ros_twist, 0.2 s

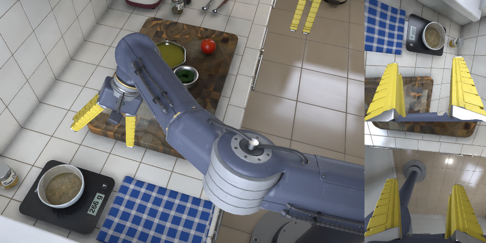R 380 -234 352, 0 0 -100, -9 -100 0, 110. L 810 129 180, 37 39 -84, 87 17 46, 110. Camera 516 507 869, 13 -55 -82, -97 -24 1

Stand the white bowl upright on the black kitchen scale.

right_twist: {linear: {x: 0.000, y: 0.000, z: 0.000}, angular: {x: 0.00, y: 0.00, z: 0.00}}
right_gripper: {position: 0.110}
left_twist: {linear: {x: -0.029, y: -0.069, z: 0.024}, angular: {x: 0.00, y: 0.00, z: 0.00}}
left_gripper: {position: 0.110}
